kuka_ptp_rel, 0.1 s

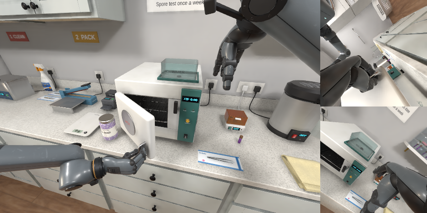R joints 92 49 -37 109 75 -115 69, 522 -65 1323, 0 0 -100, 100 0 0, 96, tips 17 -13 122, 29 106 124, 6 107 125, -18 107 121. L joints 42 109 -73 130 -126 -39 116, 457 178 1033, 96 -29 -2, 29 96 0, 0, tips 17 -45 121, 24 -55 124, 6 -50 124, -13 -53 121. Torso joints 654. Camera 137 21 1434, 84 21 -50, 24 -97 0

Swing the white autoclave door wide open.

R: PTP_REL {A1 -0.05, A2 0.06, A3 0.05, A4 0.04, A5 0.02, A6 0.00, A7 -0.01}
L: PTP_REL {A1 -1.50, A2 2.15, A3 -0.79, A4 -1.63, A5 -3.61, A6 -6.49, A7 1.93}
L: SET_middle({middle_x 0.0, middle_y 1.3, middle_z -0.8})
